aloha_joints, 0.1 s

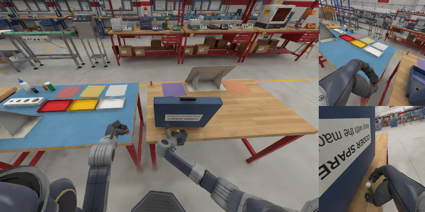R joints 9 22 -68 78 -37 -93 158, 516 -85 47, 74 8 -67, 10 -99 0, 37, tips 15 21 124, 24 73 125, 6 73 125, -10 40 66, -21 39 59. L joints 18 -18 -14 134 -15 -62 70, 423 231 190, 61 -35 -71, -50 -87 0, 22, tips 15 -29 124, 23 -66 125, 6 -65 125, -10 -43 56, -22 -42 51. Torso joints 636. Base. Head 5 45. Camera 114 8 699, 70 6 -71, 9 -100 0
[0.310, -0.319, -0.249, 2.339, -0.258, -1.076, 1.217, 0.23, 0.015, -0.029, 0.124, 0.023, -0.066, 0.125, 0.006, -0.065, 0.125, -0.010, -0.043, 0.056, -0.022, -0.042, 0.051, 0.151, 0.377, -1.183, 1.361, -0.651, -1.627, 2.750, 0.39, 0.015, 0.021, 0.124, 0.024, 0.073, 0.125, 0.006, 0.073, 0.125, -0.010, 0.040, 0.066, -0.021, 0.039, 0.059, 0.636, 0.000, 0.000, 0.000, 0.089, 0.785]

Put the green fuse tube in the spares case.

[0.310, -0.320, -0.249, 2.340, -0.257, -1.076, 1.217, 0.07, 0.017, -0.047, 0.118, 0.022, -0.056, 0.122, 0.006, -0.058, 0.122, -0.010, -0.043, 0.056, -0.021, -0.041, 0.052, 0.143, 0.384, -1.177, 1.343, -0.644, -1.617, 2.758, 0.39, 0.015, 0.021, 0.124, 0.024, 0.073, 0.125, 0.006, 0.074, 0.125, -0.010, 0.040, 0.065, -0.021, 0.039, 0.059, 0.636, 0.000, 0.000, 0.000, 0.088, 0.785]
